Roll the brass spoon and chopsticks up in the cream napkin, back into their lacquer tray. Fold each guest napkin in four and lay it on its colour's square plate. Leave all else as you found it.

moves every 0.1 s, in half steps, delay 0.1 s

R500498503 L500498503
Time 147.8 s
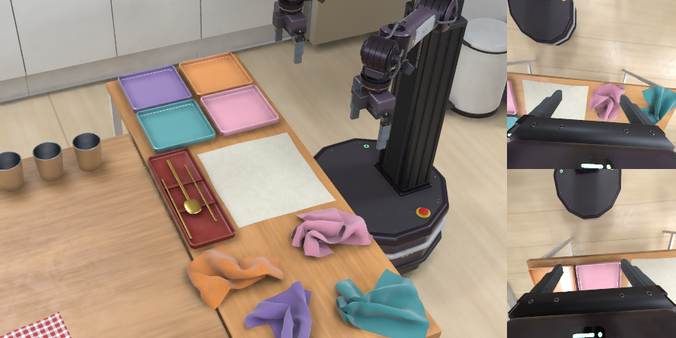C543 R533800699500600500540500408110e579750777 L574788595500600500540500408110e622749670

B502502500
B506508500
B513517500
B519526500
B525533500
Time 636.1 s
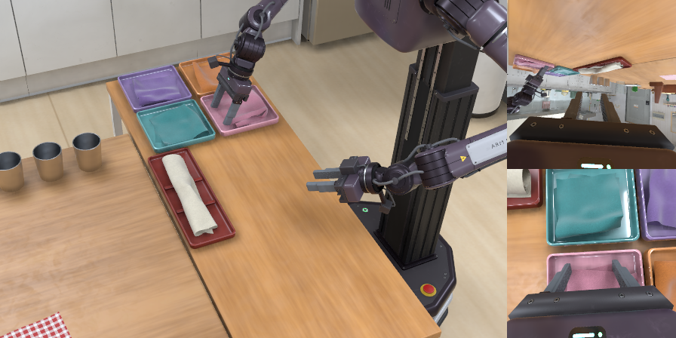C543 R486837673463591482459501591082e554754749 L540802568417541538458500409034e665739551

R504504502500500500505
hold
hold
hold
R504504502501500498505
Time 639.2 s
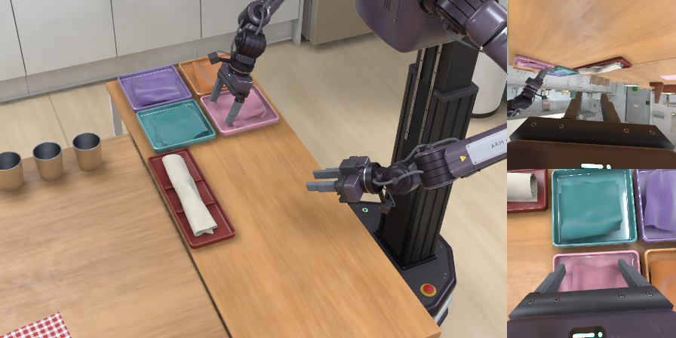C543 R486833672463591483459501591093e554753750 L540802568417541538458500409034e665739551

R495502515
R498506510
R500510504
R502510501
R502508501
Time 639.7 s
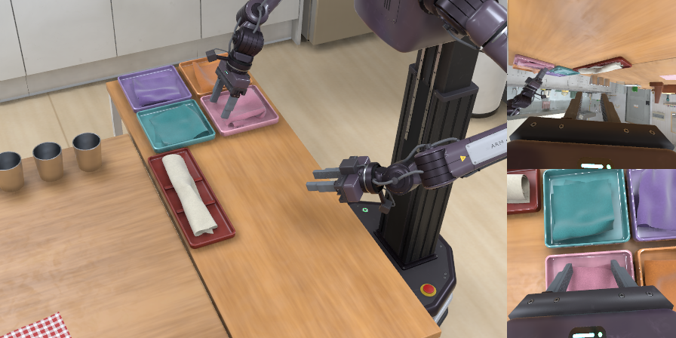C543 R485834676464591483460502592072e554752751 L540802569417541538458500409034e665739551

hold
R502502501
hold
hold
hold
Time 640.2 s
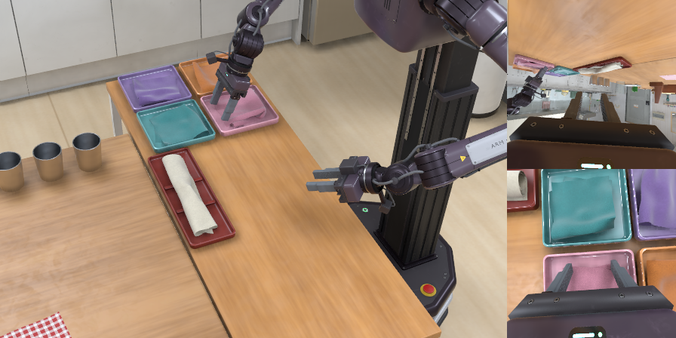C543 R485835675463591483460502592072e554752751 L540802569417541538458500409034e665739551

R498502499
R495506498
R496510498
R500510500
R502508501
hold
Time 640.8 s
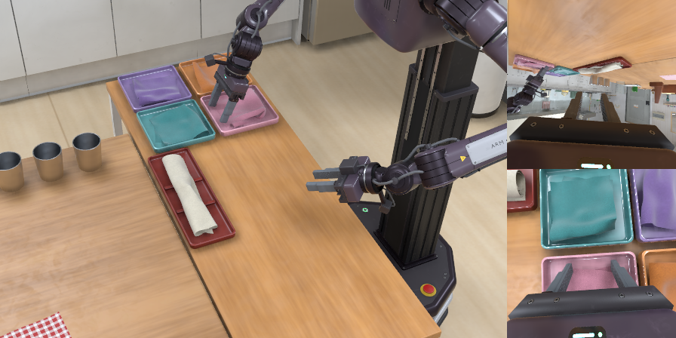C543 R484837675463591483460501592072e553753750 L540802568417541538458500409034e665739551

hold
hold
R504506502
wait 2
R504506502501500498504
R504504500
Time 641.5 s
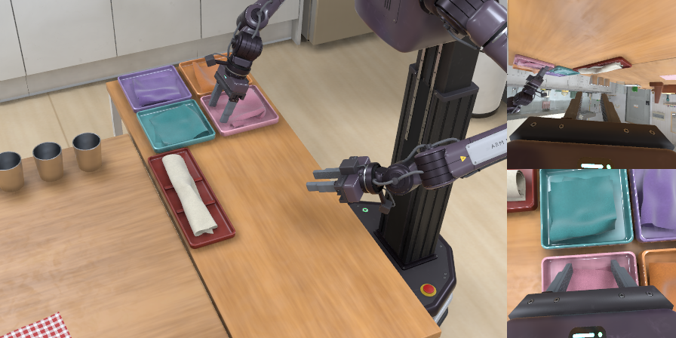C543 R484837675463591483460501592072e553753750 L540802568417541538458500409034e665739551

R504504500500500500508
R504506500
R506506501500500500512
R507504499
R507506499501500498504
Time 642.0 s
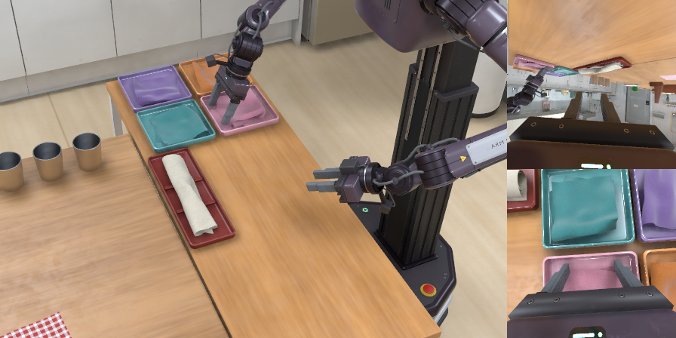C543 R484837674463591483460501592084e554753750 L540802568417541538458500409034e665739551

R507506499
R506506501501500498504
R507506499
hold
hold
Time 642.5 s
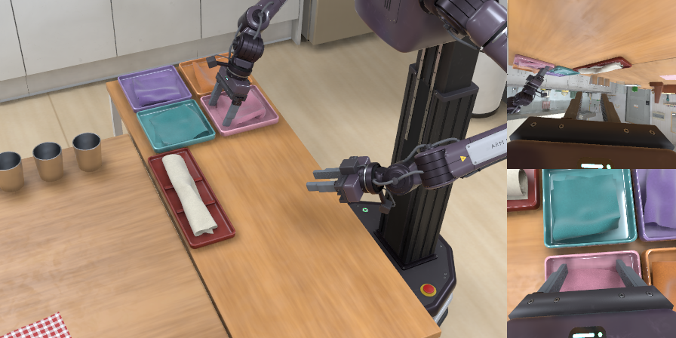C543 R485837674463591483460501592092e553754749 L540802568417541538458500409034e665739551

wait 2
R505492502
R507476503
R509460504
R515450506
R518448508501500498500
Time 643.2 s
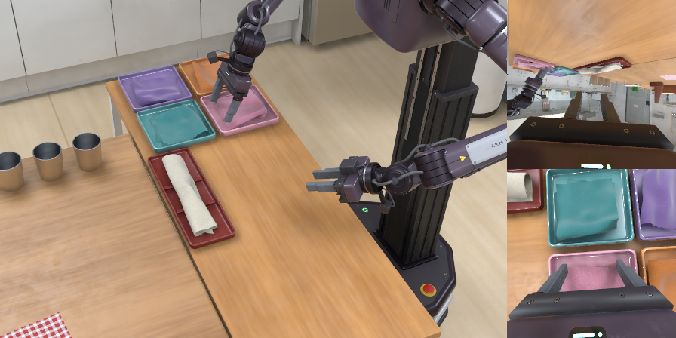C543 R486832674464592483460501592092e554752751 L539802568417541538458500409034e665739551

R521448507
R527452508e509488508
R535456509501502498500
R538458508
R538460508501502498500
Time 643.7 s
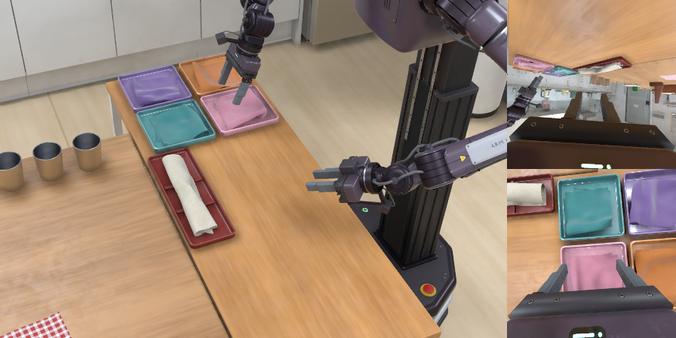C543 R493819676465592484461501592092e556747755 L540802569417541538458500409034e665739551

R537460510
R537460510501502498500
R537462510
R535464509501502498500
R527472508
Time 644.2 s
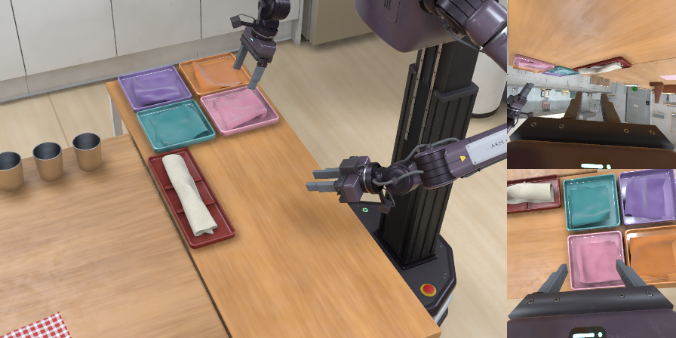C543 R503807678465593485462501593092e557741760 L540802569417541538458500409034e665739551

R520480504
R512490503
hold
hold
hold
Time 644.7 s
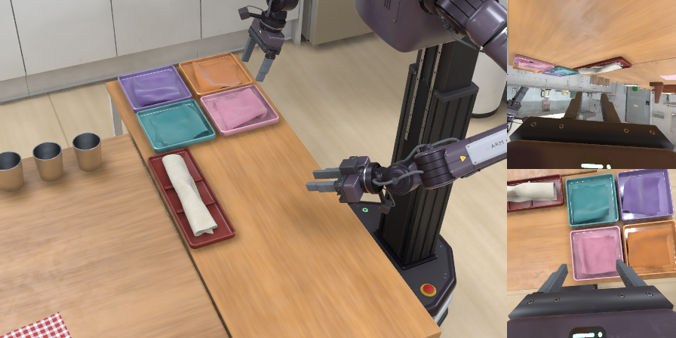C543 R507803679466593485463501593092e557739761 L540802569417541538458500409034e665739551

hold
hold
hold
hold
hold
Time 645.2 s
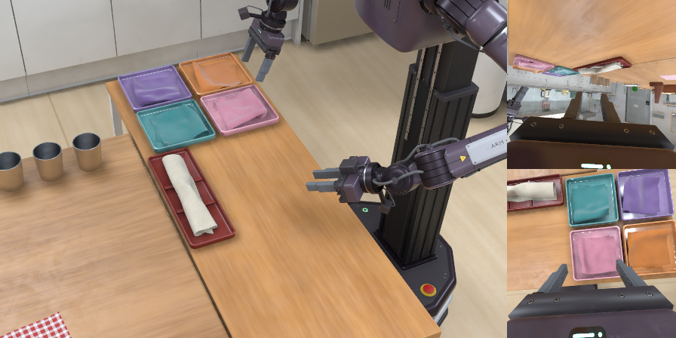C543 R507803679466593485463501593092e557739761 L540802569417541538458500409034e665739551

hold
hold
hold
hold
hold
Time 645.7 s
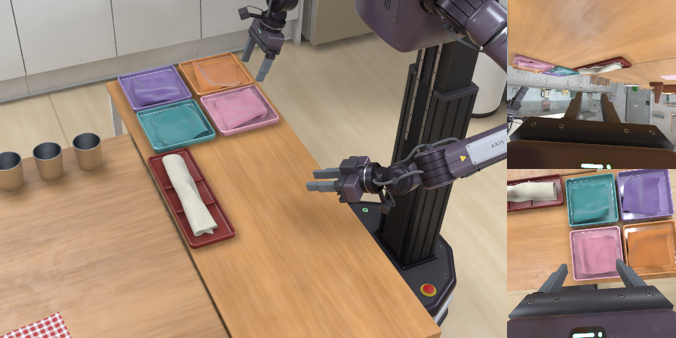C543 R507803679466593485463501593092e557739761 L540802569417541538458500409034e665739551

done
